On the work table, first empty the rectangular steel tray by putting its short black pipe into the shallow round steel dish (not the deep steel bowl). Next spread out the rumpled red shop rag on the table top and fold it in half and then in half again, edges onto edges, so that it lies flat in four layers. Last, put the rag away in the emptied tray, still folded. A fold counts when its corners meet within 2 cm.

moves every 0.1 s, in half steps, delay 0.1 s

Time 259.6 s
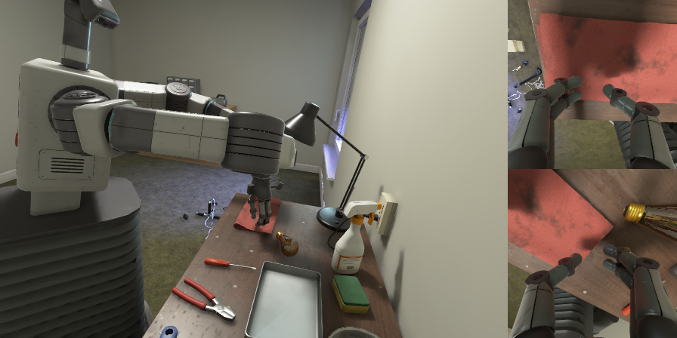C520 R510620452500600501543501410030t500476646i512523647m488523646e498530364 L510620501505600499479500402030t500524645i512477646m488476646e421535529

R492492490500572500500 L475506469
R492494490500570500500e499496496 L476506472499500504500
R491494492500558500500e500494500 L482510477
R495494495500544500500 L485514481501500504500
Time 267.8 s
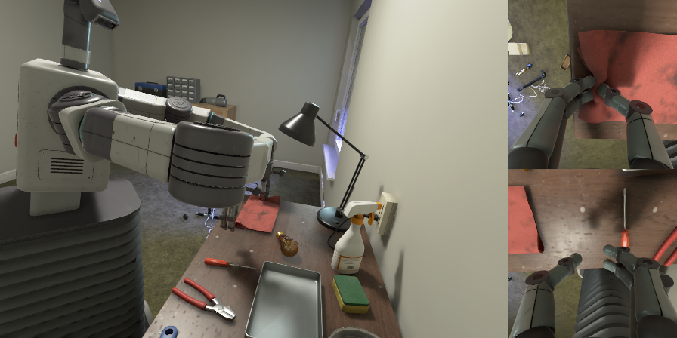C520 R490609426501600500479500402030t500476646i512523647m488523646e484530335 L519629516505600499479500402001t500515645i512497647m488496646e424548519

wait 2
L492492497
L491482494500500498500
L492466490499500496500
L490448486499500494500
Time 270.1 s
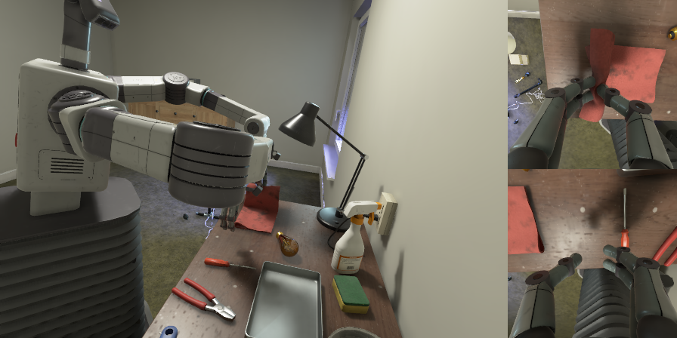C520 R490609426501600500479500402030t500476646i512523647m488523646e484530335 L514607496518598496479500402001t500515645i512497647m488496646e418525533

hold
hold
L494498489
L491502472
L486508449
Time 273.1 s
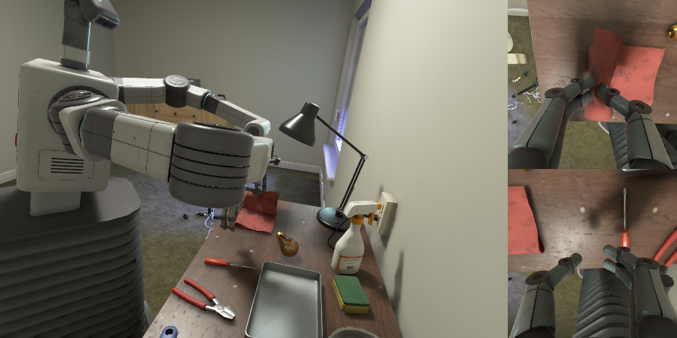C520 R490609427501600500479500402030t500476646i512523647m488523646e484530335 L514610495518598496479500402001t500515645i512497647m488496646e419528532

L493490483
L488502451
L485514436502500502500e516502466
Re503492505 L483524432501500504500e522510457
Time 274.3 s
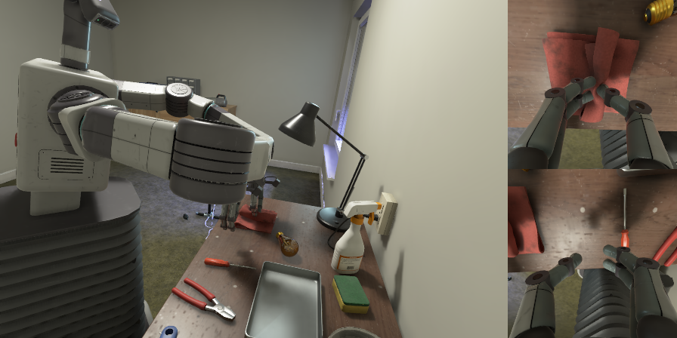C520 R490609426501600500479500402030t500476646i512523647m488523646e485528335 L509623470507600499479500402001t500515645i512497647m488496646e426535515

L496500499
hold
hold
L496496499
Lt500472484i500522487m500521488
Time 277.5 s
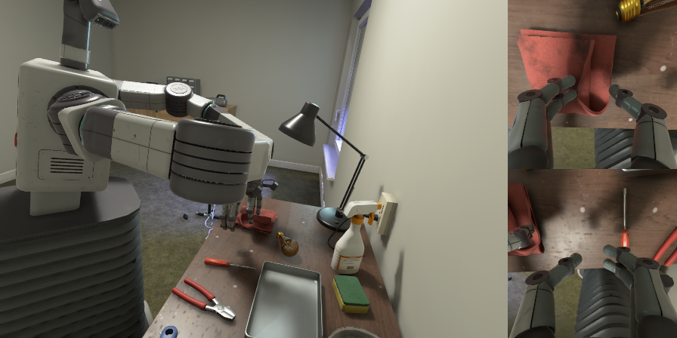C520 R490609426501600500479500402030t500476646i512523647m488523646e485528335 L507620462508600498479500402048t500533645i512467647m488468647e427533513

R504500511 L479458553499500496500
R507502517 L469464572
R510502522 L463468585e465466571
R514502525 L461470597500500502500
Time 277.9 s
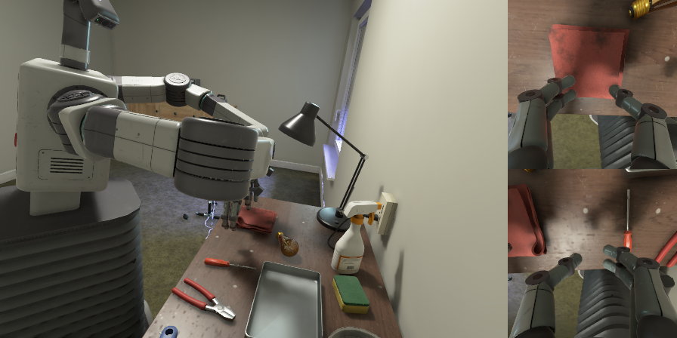C520 R491609429501600500479500402030t500476646i512523647m488523646e487528339 L502611475512599498479500402048t500533645i512467647m488468647e420522529

R514502525 L459470596
R516504527 L459472598
R517508531502500498500 L459470598502500502500
R521510542503500496500 L457472596501500504500
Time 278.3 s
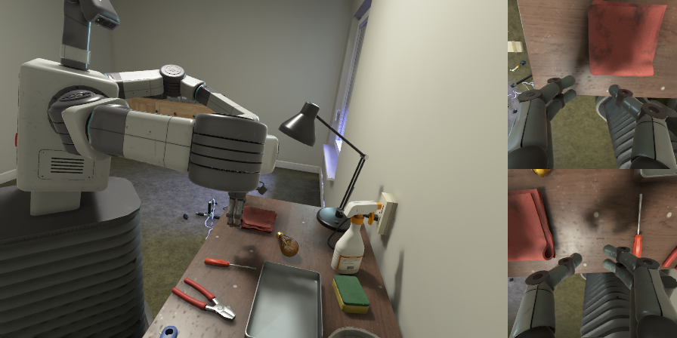C520 R494610434501600500479500402030t500476646i512523647m488523646e490528343 L495606493512599498479500402048t500533645i512467647m488468647e412518541

R528512551503500494500 L459470596
R530516560505500493500 L459472598501500504500e447488550
R532518562506500491500 L459472598e445488545
R532516560506500491500 L459472594501500504500e448490540
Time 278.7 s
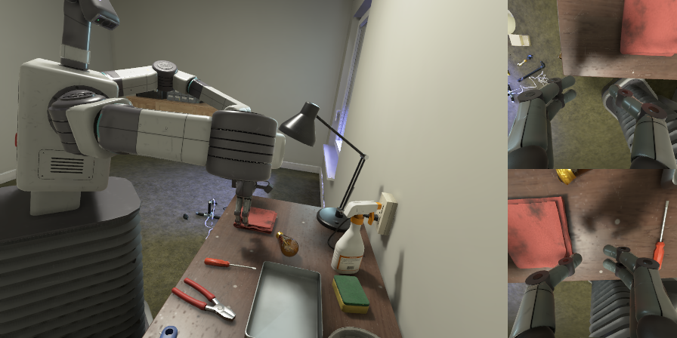C520 R501614446504600503479504402030t500476646i512523647m488523646e495528356 L486600516509600498479500402048t500533645i512467647m488468647e397514556

R529514556505500493500 L463474587e449494536
R521510542503500494500 L471482564e465500524
R514504527503500496500 L481486541500500502500
R504500511 L491492519
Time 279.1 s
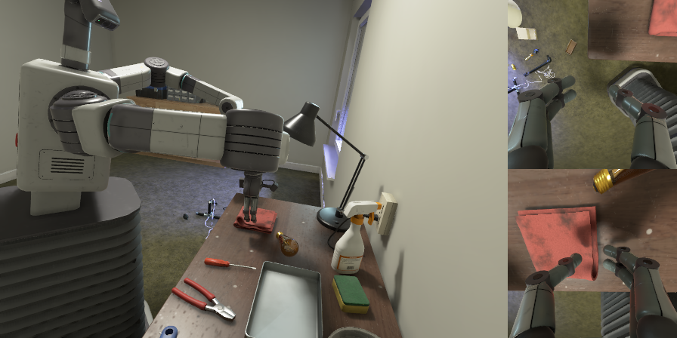C520 R507617457509599505479507402030t500476646i512523647m488523646e498528365 L479596532508600498479500402048t500533645i512467647m488468647e388513562

R500500502 L495496505
hold
L498496500
hold
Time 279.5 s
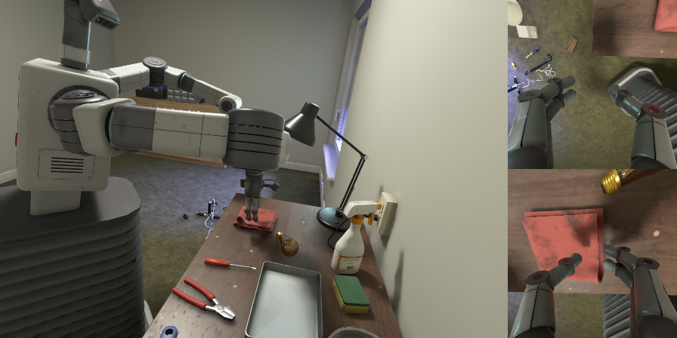C520 R508618457509599506479508402030t500476646i512523647m488523646e498529365 L478596533507600498479500402048t500533645i512467647m488468647e387513563

hold
hold
R500496498
L498498500
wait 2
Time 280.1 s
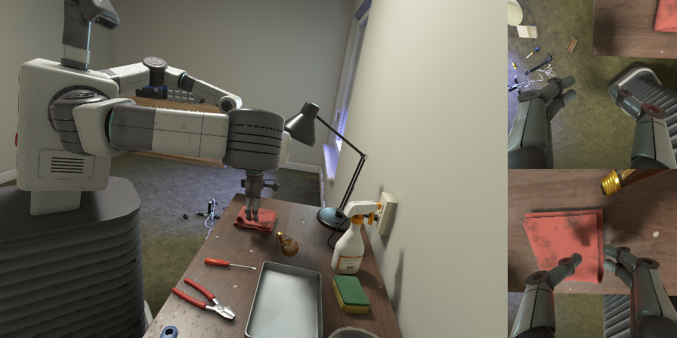C520 R508618457509599506479508402030t500476646i512523647m488523646e498529365 L478596533507600498479500402048t500533645i512467647m488468647e387513562

R498500500502500500500t500494500i500505500m500505500
R498502500t500489500i500511500m500511500
R498504502504500501500i500510500
R500506502506500503500
R500508502508500503500
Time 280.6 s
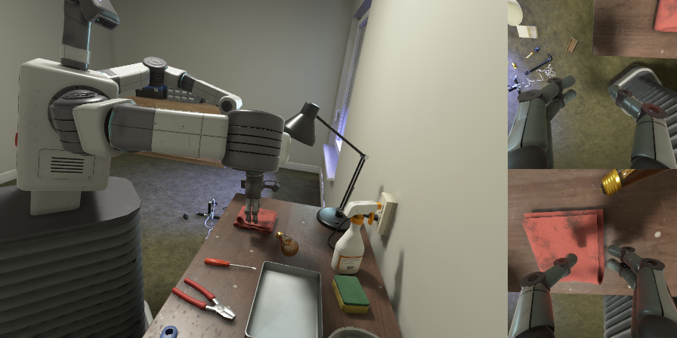C520 R508619457509599507479509403047t500467646i512532647m488531647e498529364 L478596533507600498479500402048t500533645i512467647m488468647e387513562

R500510502508500503500
R500508502508500503500
R500508502506500503500
R500512502506500503500
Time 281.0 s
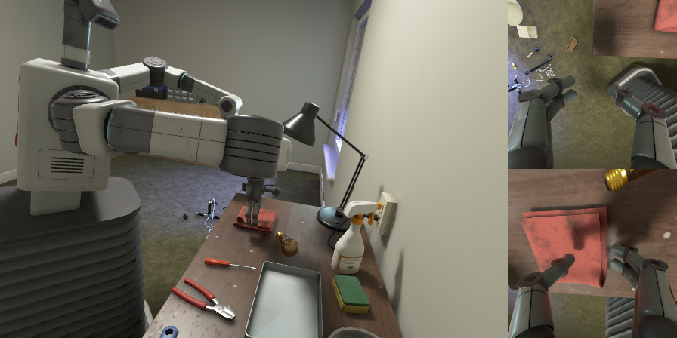C520 R509621458506599513479514403052t500465646i512534647m488534647e497532362 L478596533507600498479500402048t500533645i512467647m488468647e387513562

R498516502504498503500
R498520500
R498522500502500500500e503506509
R498520500
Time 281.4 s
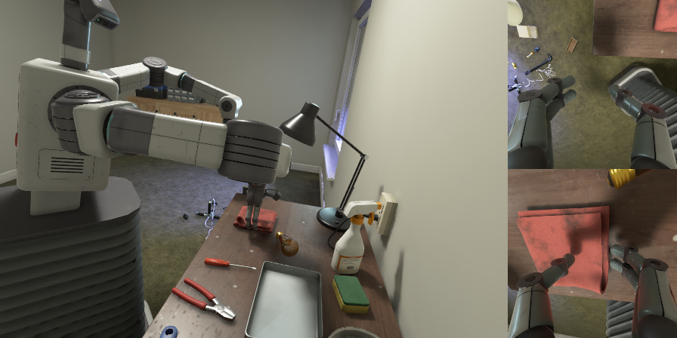C520 R509625458504599515479516403052t500465646i512534647m488534647e497533362 L478596533507600498479500402048t500533645i512467647m488468647e387513562

R498512500
R496506499
hold
hold
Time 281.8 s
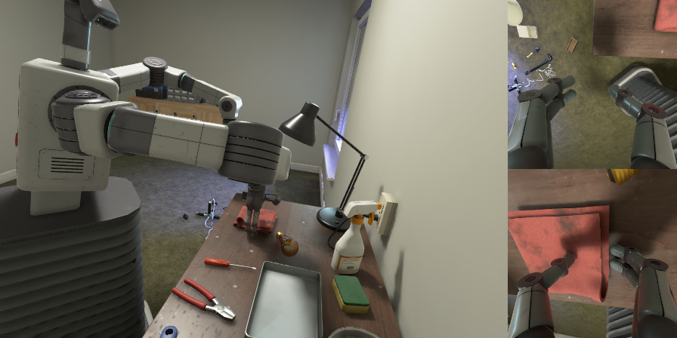C520 R509628458504599516479516404052t500465646i512534647m488534647e498534363 L478596533507600498479500402048t500533645i512467647m488468647e387513562

hold
Rt500505500i500495500m500495500
R500498502502500498500
R499498504504500499500t500505500i500495500m500495500
R499498504506500499500t500505500i500494500m500495500
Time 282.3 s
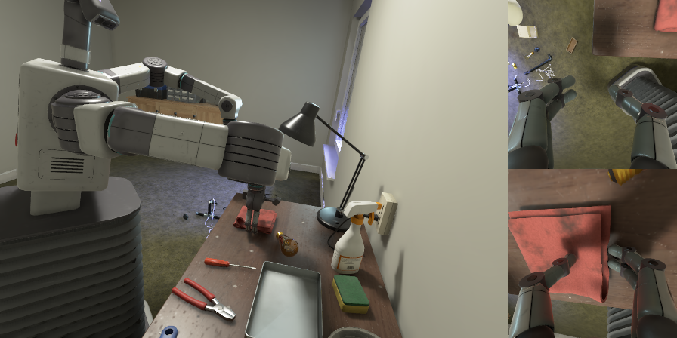C520 R509629459504598517479518404044t500469646i512530647m488530647e497534362 L478596533507600498479500402048t500533645i512467647m488468647e387513562

R499498506506500499500t500505500i500494500m500495500
R499498506504500499500t500505500i500494500m500495500
R499498506507500497500t500506500i500494500m500495500
R499498506507500497500t500506500i500494500m500495500
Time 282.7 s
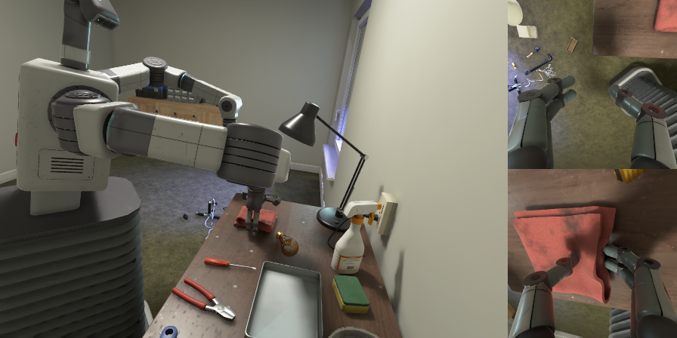C520 R509629460505597522479522405033t500474646i512523647m488525647e497535361 L478596533507600498479500402048t500533645i512467647m488468647e387513562

R499498504506500499500t500506500i500494500m500495500
R499496504506500499500t500506500i500494500m500495500
R499496506t500506500i500494500m500495500
R499496506t500506500i500494500m500495500
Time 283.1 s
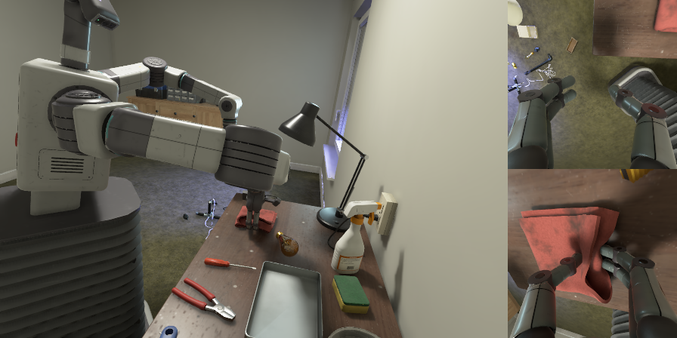C520 R509628461506596526479526406023t500479646i512518647m488520647e497535360 L478596533507600498479500402048t500533645i512467647m488468647e387513562

R499496506t500507499i500493499m500494500
R499496506t500507499i500493499m500494500
R499496508t500505499i500493499m500494499
R499496508t500502499i500493499m500493499
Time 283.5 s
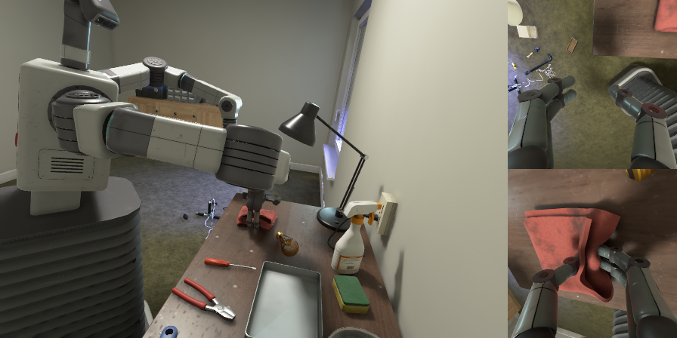C520 R509628462506596526479526406016t500482647i512514648m488517648e497535361 L478596533507600498479500402048t500533645i512467647m488468647e387513562

R499496508i500497499m500492499
R499496506
R499496504m500492499
Rm500492499
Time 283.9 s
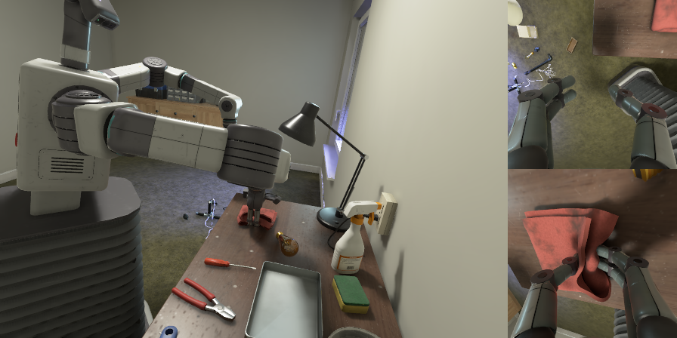C520 R510628464506596526479526406016t500480647i512513648m488513648e497535362 L478596533507600498479500402048t500533645i512467647m488468647e387513562

R498496502m500492499
Rt500509497i500493498m500492497
Rt500521491i500485493m500484492
Rt500531484i500477489m500477487
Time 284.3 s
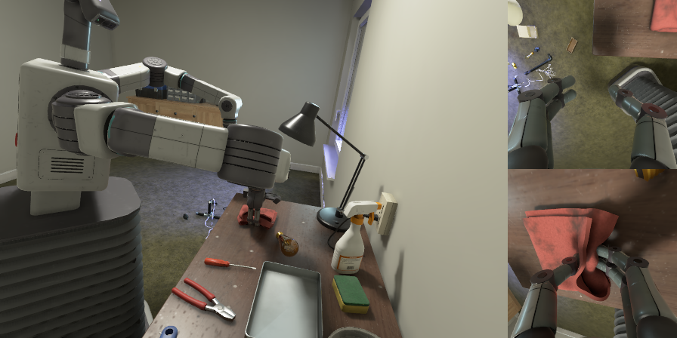C520 R510628464506596526479526406013t500481647i512512647m488511648e497535362 L478596533507600498479500402048t500533645i512467647m488468647e387513562

R498498500t500532483i500477488m500475486
Rm500476487
hold
Rt500529484
R498494500
R498488500498500500500
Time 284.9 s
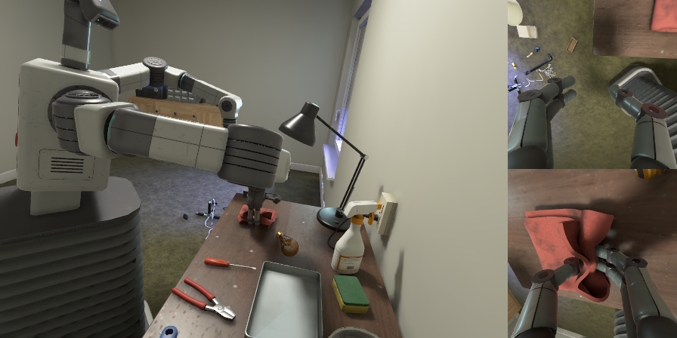C520 R510628464506596526479526406008t500484645i512509646m488509647e497535362 L478596533507600498479500402048t500533645i512467647m488468647e387513562

R498478500
R498466500496500501500
R498460500494500501500
R498456502494500501500
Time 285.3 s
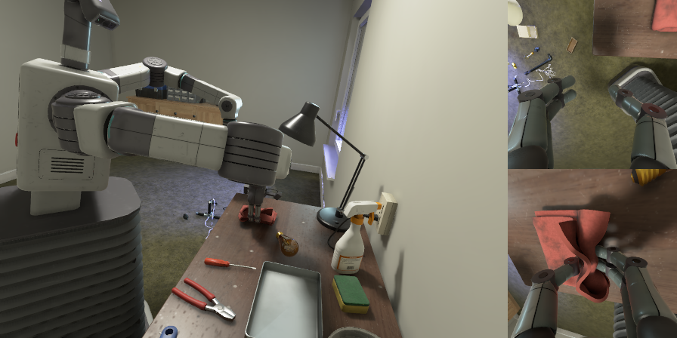C520 R510623464506597523479524405008t500484645i512509646m488509647e497534362 L478596533507600498479500402048t500533645i512467647m488468647e387513562

R498462502496500501500
R498472502
R498484500498500500500
R498492500
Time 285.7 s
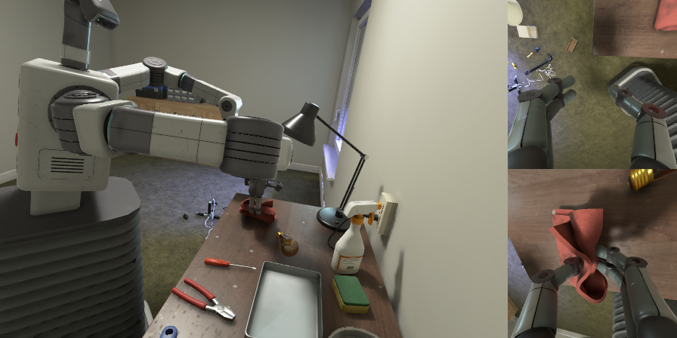C520 R510617464505598521479522405008t500484645i512509646m488509647e498532362 L478596533507600498479500402048t500533645i512467647m488468647e387513562

hold
hold
hold
R493486495
R487474492498500502500e499486496
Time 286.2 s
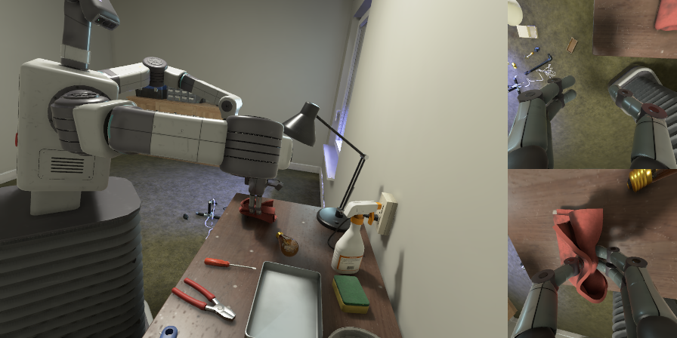C520 R510617464505598520479521404008t500484645i512509646m488509647e498531363 L478596533507600498479500402048t500533645i512467647m488468647e387513562

R478456484496500501500
R470444476494500501500
R464436461492500501500
R461438447489500502500
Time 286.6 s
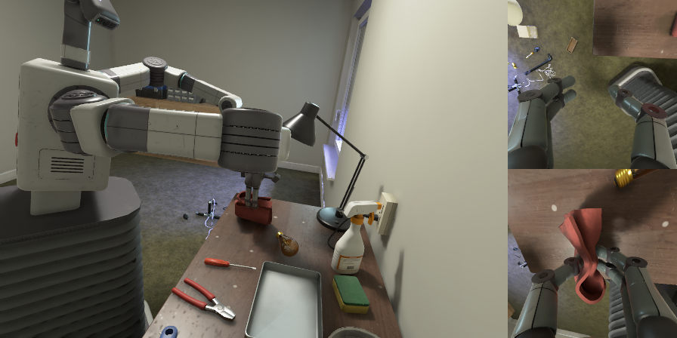C520 R505608460505598517479518404008t500484645i512509646m488509647e496528360 L478596533507600498479500402048t500533645i512467647m488468647e387513562

R461444430489500504500
R468452417487500504500
R482462406487500504500
R500470396487500502500
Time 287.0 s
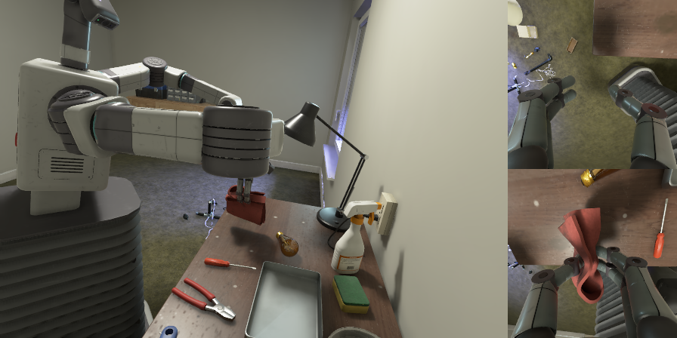C520 R498596442503600509479509403008t500485645i512510646m488509647e490525344 L478596533507600498479500402048t500533645i512467647m488468647e387513562

R515478391489500502500
R523484390489498502500
R532488394489498502500
R540490399
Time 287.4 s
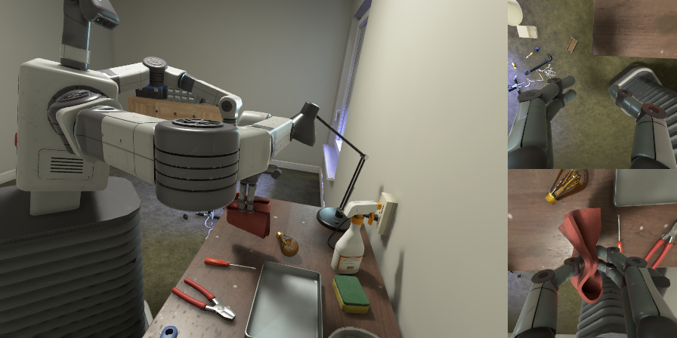C520 R502593422501600503480503402008t500485644i512510646m488510647e481528330 L478596533507600498479500402048t500533645i512467647m488468647e387513562

R549494407496500501500
R558498411
R562502413
R561504415
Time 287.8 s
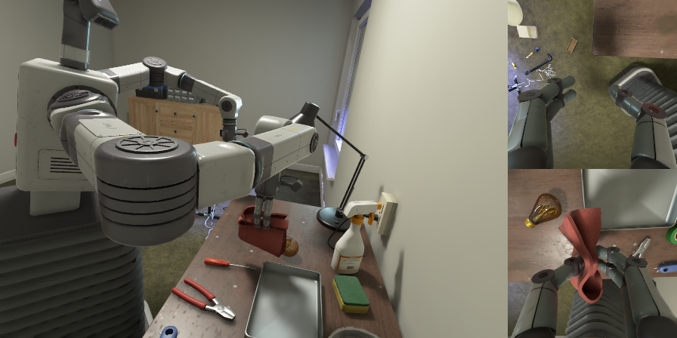C520 R513593402500600501480501402008t500485644i512510646m488510647e470533319 L478596533507600498479500402048t500533645i512467647m488468647e387513562

R554508422
R550516432
R542524444
R536528457e500508502
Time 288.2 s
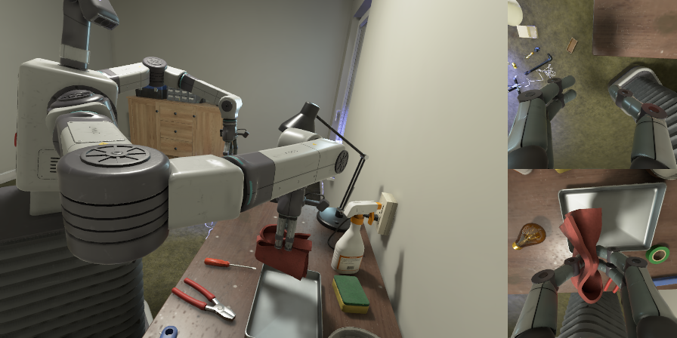C520 R525596386500600501480501402008t500485644i512510646m488510647e464535314 L478596533507600498479500402048t500533645i512467647m488468647e387513562

R524522470e501506504
R516514480e503504505
R506502491e502498502
Re506500503
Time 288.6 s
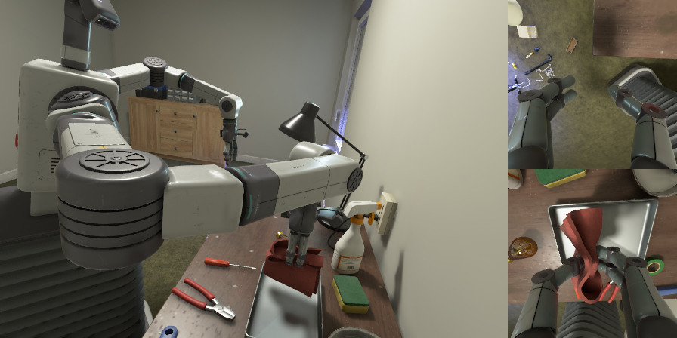C520 R531601380500600501480501402008t500485644i512510646m488510647e463536314 L478596533507600498479500402048t500533645i512467647m488468647e387513563

hold
hold
hold
hold
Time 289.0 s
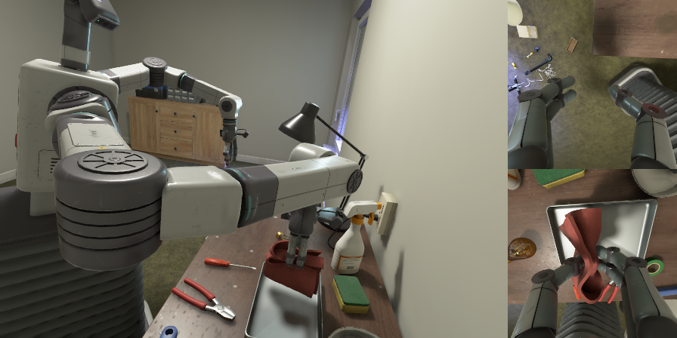C520 R530601380500600500480501402008t500485644i512510646m488510647e463536314 L478596533507600498479500402048t500533645i512467647m488468647e387513563

R498494502
R497494504
hold
hold
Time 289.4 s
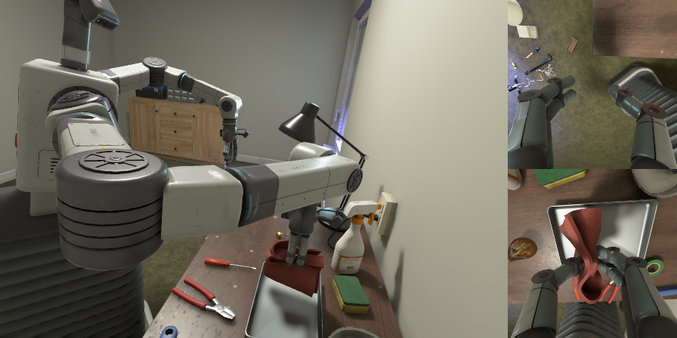C520 R530601381501600500480501402008t500485644i512510646m488510647e463536314 L478596533507600498479500402048t500533645i512467647m488468647e387513563

hold
hold
hold
hold
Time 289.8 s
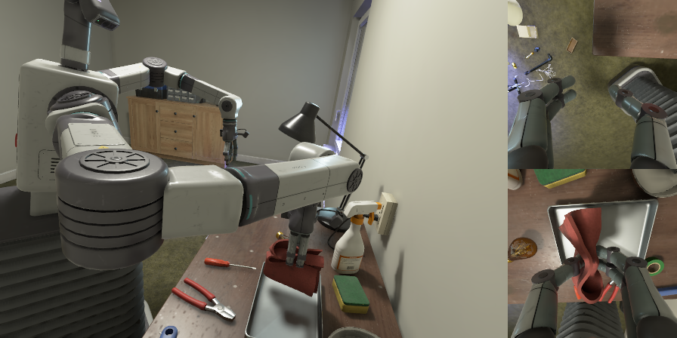C520 R530601381501600500480501402008t500485644i512510646m488510647e463536314 L478596533507600498479500402048t500533645i512467647m488468647e387513563

hold
hold
hold
hold
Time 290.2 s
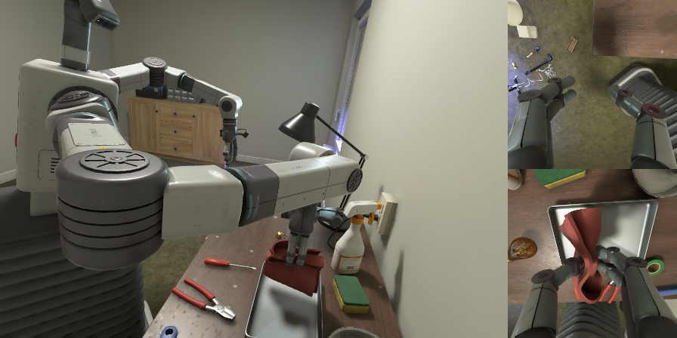C520 R530601381501600500480501402008t500485644i512510646m488510647e463536314 L478596533507600498479500402048t500533645i512467647m488468647e387513563

R497502504
R499512506
R500524510
R500532510
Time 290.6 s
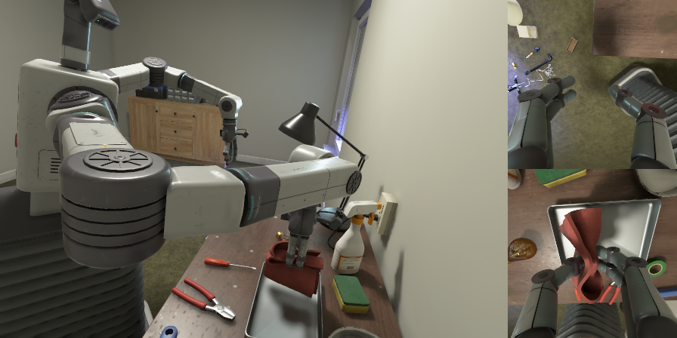C520 R531603381501600500480501402008t500485644i512510646m488510647e464536314 L478596533507600498479500402048t500533645i512467647m488468647e387513563

R496536501
R494532489
R492530474
R492530466
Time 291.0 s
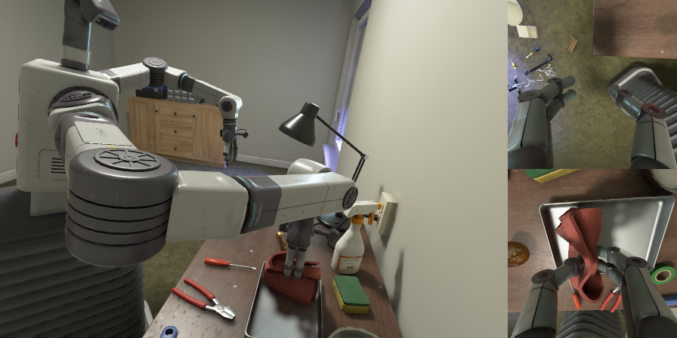C520 R530611381500600500480500402008t500485644i512510646m488510647e464536315 L478596533507600498479500402048t500533645i512467647m488468647e387513563

R488530461
R488528463
R490524466
R491520470e485510495
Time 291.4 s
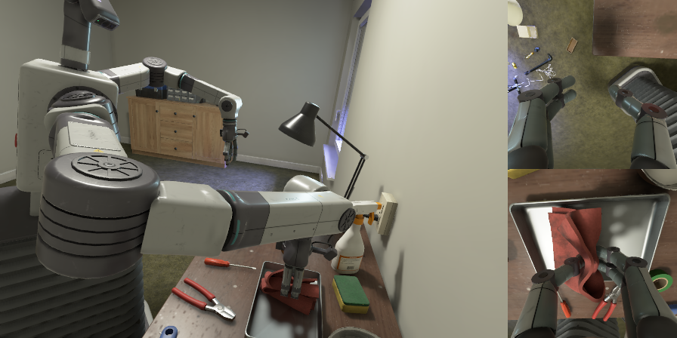C520 R528618372500600500480500402008t500485644i512510646m488510647e459537311 L478596533507600498479500402048t500533645i512467647m488468647e387513563

R494510479
R496504487
hold
hold
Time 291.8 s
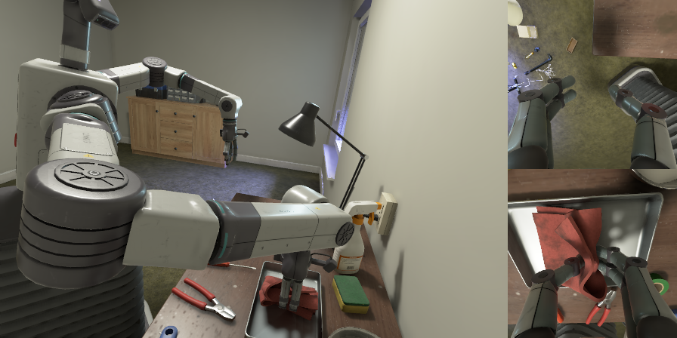C520 R528621369501600501480501402008t500485644i512510646m488510647e457539310 L478596533507600498479500402048t500533645i512467647m488468647e387513563

hold
R496496499t500524488i500481491m500480489
Rt500508496i500497497m500496496
Rt500488501i500516500m500516499
R498496500t500481501i500522500m500522499
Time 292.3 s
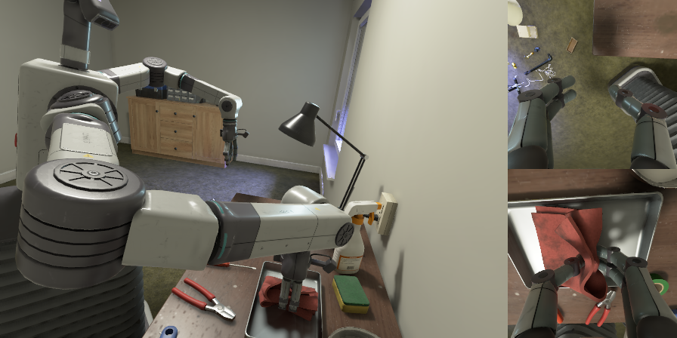C520 R528621369501600500480501402009t500485644i512511647m488511647e457539310 L478596533507600498479500402048t500533645i512467647m488468647e387513563

Rt500480501i500522500m500522499
Ri500513500m500514500
Rt500496500i500504500m500504500
Rt500501500
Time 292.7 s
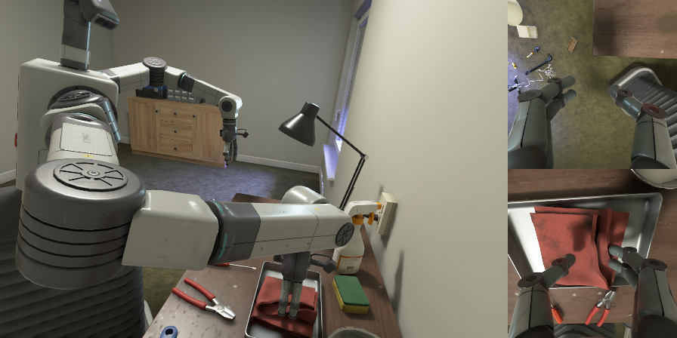C520 R528621369501600500480500402052t500465645i512534647m488534646e457539310 L478596533507600498479500402048t500533645i512467647m488468647e387513563

R498496500
R496496497i500499500m500499500
R497496495
R495498493
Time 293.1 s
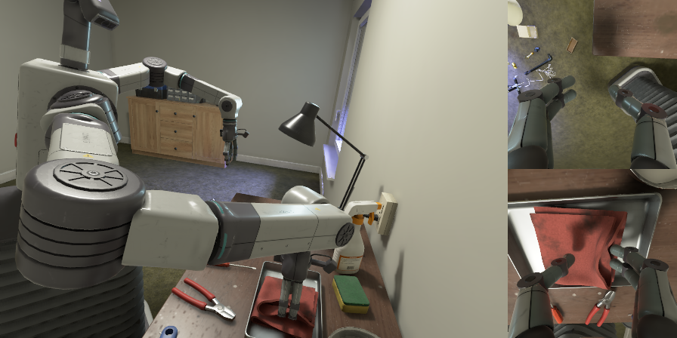C520 R528621368501600500480500402051t500465646i512534647m488534647e457539310 L478596533507600498479500402048t500533645i512467647m488468647e387513563

R497498493
R497496495
R497496495
R495496495
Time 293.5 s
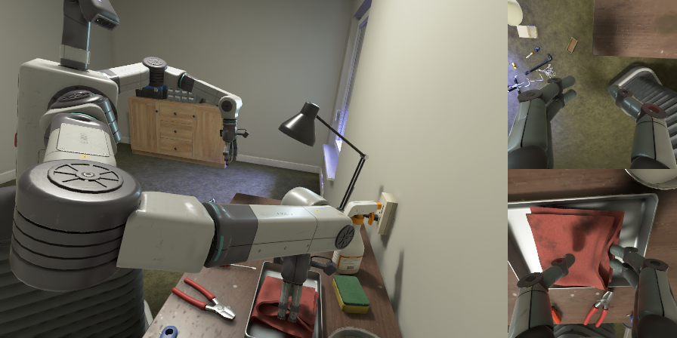C520 R528621367501600500480500402051t500466646i512534647m488533647e456539309 L478596533507600498479500402048t500533645i512467647m488468647e387513563

R495498495
R495498495
R497498493
R497496493
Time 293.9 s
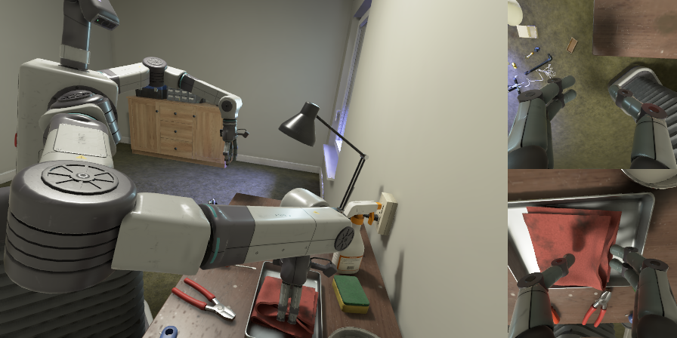C520 R527621366501600500480500402051t500466646i512534647m488533647e455539309 L478596533507600498479500402048t500533645i512467647m488468647e387513563

R497496495
R495496495
hold
R496496497
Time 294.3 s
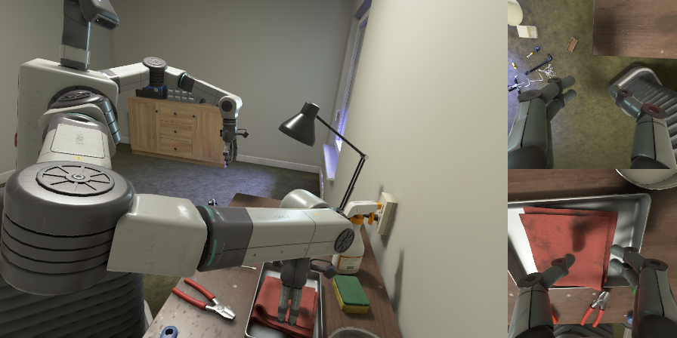C520 R527621365501600500480500402051t500466646i512533647m488533647e454539309 L478596533507600498479500402048t500533645i512467647m488468647e387513563

hold
hold
R498498500
hold
hold
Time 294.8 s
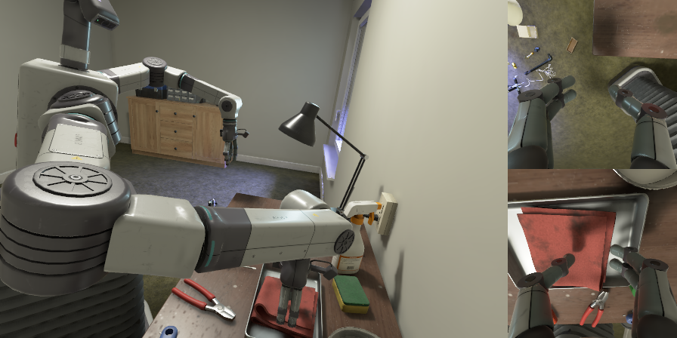C520 R527621364501600500480500402051t500466646i512533647m488533647e454539308 L478596533507600498479500402048t500533645i512467647m488468647e387513563

hold
R496486499
R496476497
R497462495
R497448491
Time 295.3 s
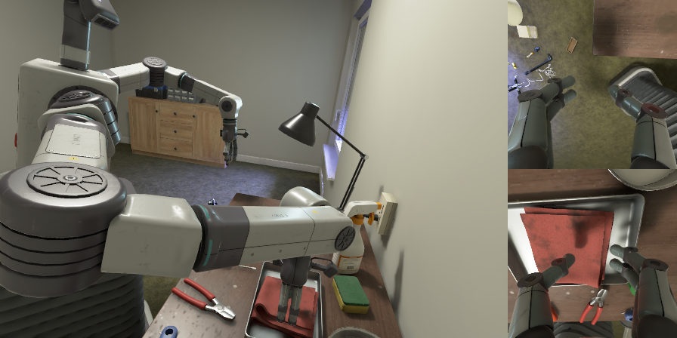C520 R527617364501600500480500402051t500466646i512533647m488533647e452540308 L478596533507600498479500402048t500533645i512467647m488468647e387513563

R496440485
R497436479e487508496
R499434469e485508493
R501432460e487508496
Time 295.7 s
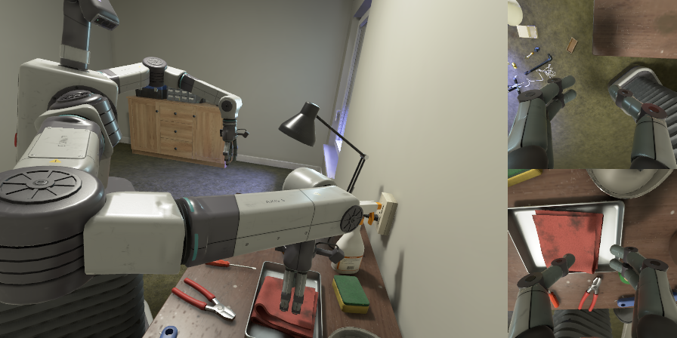C520 R527605359501600501480501402051t500466646i512533647m488533647e448541306 L478596533507600498479500402048t500533645i512467647m488468647e387513563

R500432455e485504493
R501438458e490504496
R500450465
R500466478
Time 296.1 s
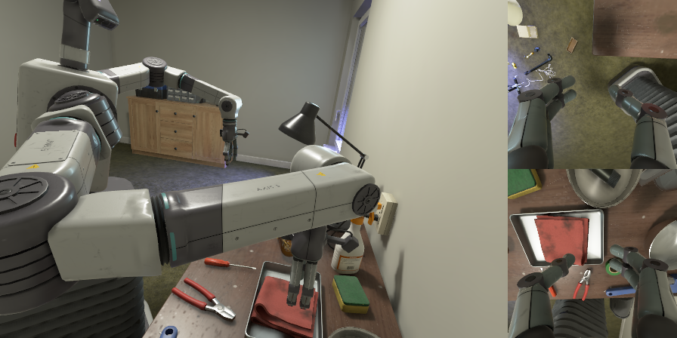C520 R527594351501600501480501402051t500466646i512533647m488533647e445542305 L478596533507600498479500402048t500533645i512467647m488468647e387513563

R497482491
R498492498
hold
hold
